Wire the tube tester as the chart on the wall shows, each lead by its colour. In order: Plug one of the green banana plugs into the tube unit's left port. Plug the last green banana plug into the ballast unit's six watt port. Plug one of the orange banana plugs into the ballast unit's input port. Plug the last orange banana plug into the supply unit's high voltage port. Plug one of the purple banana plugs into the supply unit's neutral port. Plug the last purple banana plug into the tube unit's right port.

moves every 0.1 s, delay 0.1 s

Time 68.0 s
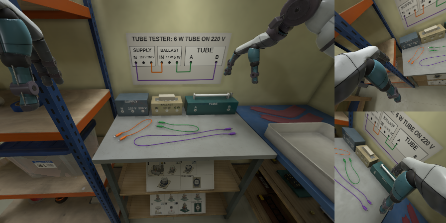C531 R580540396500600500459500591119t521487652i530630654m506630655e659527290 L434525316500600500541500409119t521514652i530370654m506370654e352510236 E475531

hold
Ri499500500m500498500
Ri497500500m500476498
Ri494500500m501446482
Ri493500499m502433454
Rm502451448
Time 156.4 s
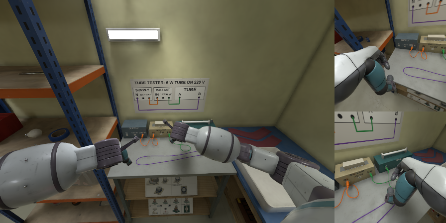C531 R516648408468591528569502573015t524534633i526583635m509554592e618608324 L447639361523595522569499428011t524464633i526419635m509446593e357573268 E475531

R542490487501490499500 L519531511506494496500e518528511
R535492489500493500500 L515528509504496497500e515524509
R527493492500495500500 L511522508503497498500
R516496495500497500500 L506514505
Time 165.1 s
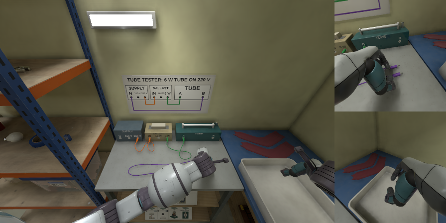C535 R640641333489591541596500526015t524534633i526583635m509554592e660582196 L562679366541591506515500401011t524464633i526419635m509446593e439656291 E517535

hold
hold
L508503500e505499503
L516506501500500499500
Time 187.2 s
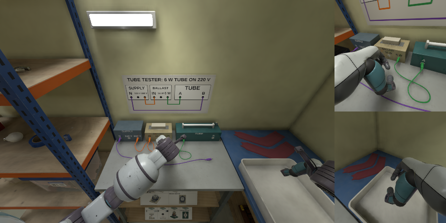C535 R640641333489591541597500526015t524534633i526583635m509554592e660582196 L504665383532591526562501422011t524464633i526419635m509445593e415655284 E517535

L553504494500517499500e518500511
L554503495501516499500e521498513
L553505496500515499500e522498513
L551507497500514499500e523498512
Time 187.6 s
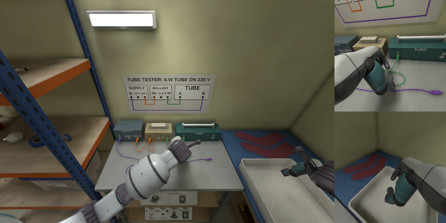C535 R640641333489591541597500526015t524534633i526583635m509554592e660582196 L527667380537591517541501409011t524464633i526419635m509445593e423654289 E517535

L550509497500513499500e524498511
L549512496500512498500e525499509
L543516496500509498500e522500505
L535519495500507499500
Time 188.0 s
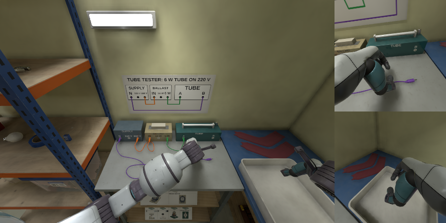C535 R640641333489591541597500526015t524534633i526583635m509554592e660582195 L549670378540591509522500402011t524464633i526419635m509445593e434653294 E517535

L524521496500505499500
L513521497500503499500
L505513499
hold
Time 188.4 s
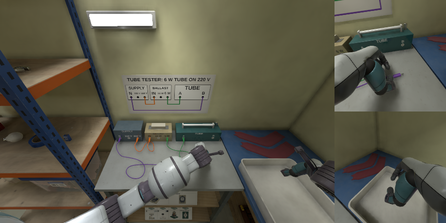C535 R640641333489591541597500526015t524534633i526583635m509554592e660582195 L560679376541591506514500401011t524464633i526419635m509445593e440654294 E517535

L500501500
hold
hold
hold
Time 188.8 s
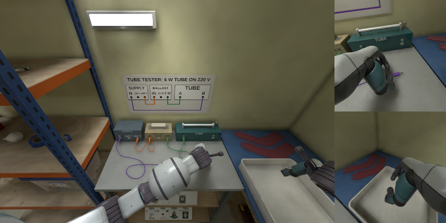C535 R640641333489591541596500526015t524534633i526583635m509554592e660582195 L561680376542591506514500401011t524464633i526419635m509445593e441654293 E517535

L507503501
L514507502
L513510502
L507510501
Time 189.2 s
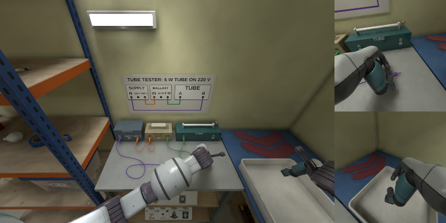C535 R640641333489591541596500526015t524534633i526583635m509554592e661582195 L564682376542590506514500401011t524464633i526419635m509445593e444654294 E517535

L502509499
L500508499e498499500
L500506500
L500504501
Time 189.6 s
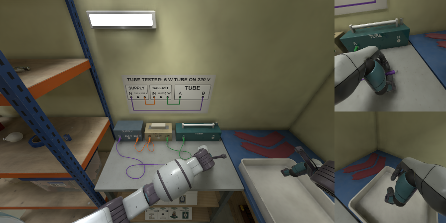C535 R640641333489591541596500526015t524534633i526583635m509554592e660582196 L566686376542591506514500401011t524464633i526419635m509445593e445655293 E517535

hold
hold
L500501500t500499500i500501500
Lt500496500i500505500
hold
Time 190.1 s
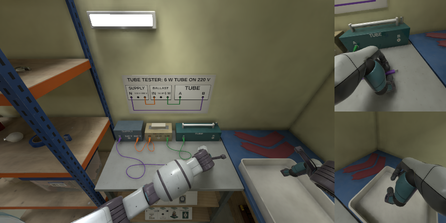C535 R640641333489591541596500526015t524534633i526583635m509554592e660582196 L566687376542591506514500401011t524464633i526420635m509445593e445655293 E517535

Li500505500
Lt499498501i500505500
hold
Lt499498500i500505500
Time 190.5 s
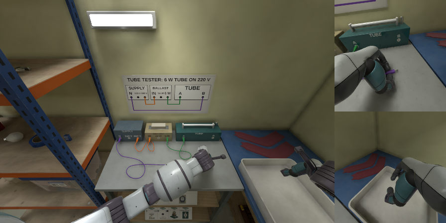C535 R640641333489591541596500526015t524534633i526583635m509554592e660582196 L566687376542591506514500401004t525460633i527426635m509445593e445655293 E517535

Lt500497500i501505500
Lt500496500i501505500
Lt500501500i500500499
Lt500498499i500502498m500500498
